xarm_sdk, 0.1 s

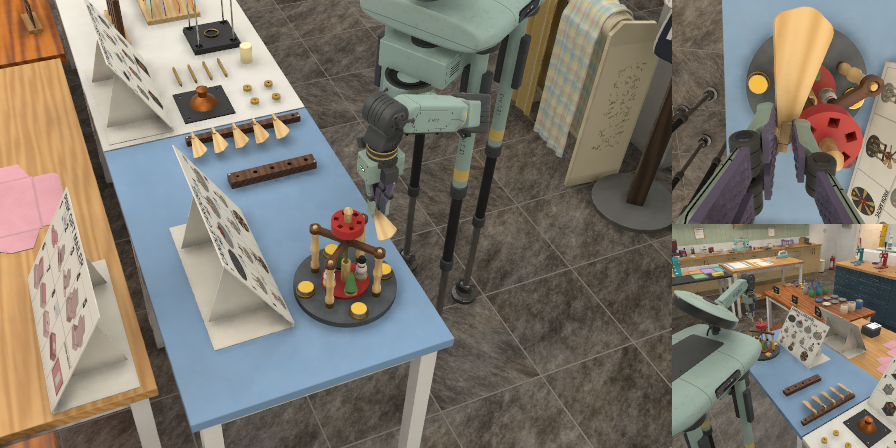R 711 216 287, -1 -1 -100, 89 -45 0, 12. Base. Camera 1786 846 1430, -59 -41 -70, -58 81 2
arm.set_servo_cartesian([710.7, 216.2, 286.8, -179.8, 1.0, 63.0])
arm.set_gripper_position(82)
base.move(0.0, 0.0, 0.0)

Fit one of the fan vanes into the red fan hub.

arm.set_servo_cartesian([730.6, 218.6, 286.8, -180.0, 0.6, 63.0])
arm.set_gripper_position(57)
base.move(0.1, 0.1, 0.0)
